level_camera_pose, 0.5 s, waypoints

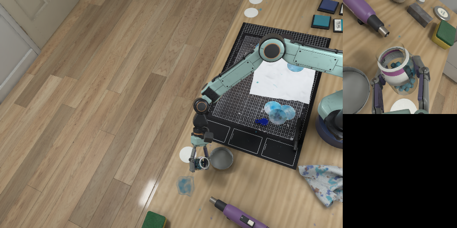R -57 879 274, -11 59 -80, -82 -51 -27, 42. Camera 956, -15 87 47, 99 17 0
R486720318489559420418449473042

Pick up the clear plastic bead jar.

R488722330483570431447434446032
